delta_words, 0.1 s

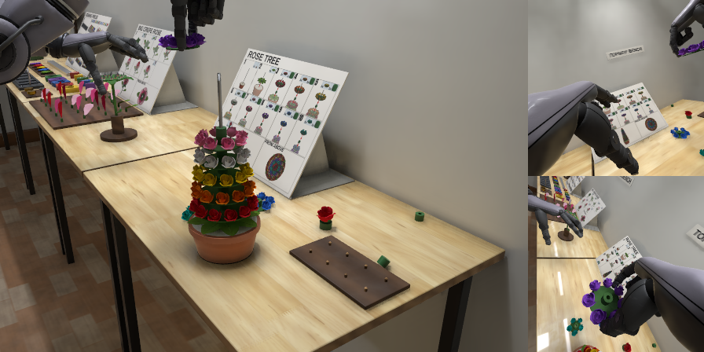R -129 111 872, -7 100 2, 22 0 98, 40, tips 15 8 124, 23 80 126, 5 44 63, -12 43 56, -28 40 51. L -316 211 1086, 65 75 -15, -74 56 -37, 96, tips 15 12 123, 26 -105 124, 5 -106 125, -16 -106 122, -40 -102 103. Base. Camera 468, 0 39 92, 100 0 0

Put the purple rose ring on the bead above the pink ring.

R near 1 close 15t502509500i499492499m500500500r500499501l500500500 L near 1t500500500i500500500m500500500 B500444500
